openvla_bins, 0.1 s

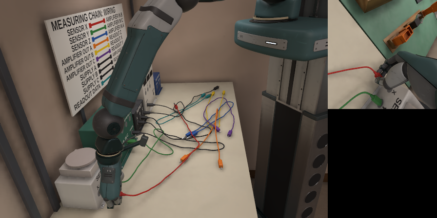R -133 242 711, -1 54 84, -11 84 -54, 8, tips 16 36 123, 23 60 125, 8 59 124. Base. Camera 567, -9 -89 -44

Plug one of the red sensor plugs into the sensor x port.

126 128 128 128 128 128 0 128 128 128 128 128 128 128 128 128 128 128 128
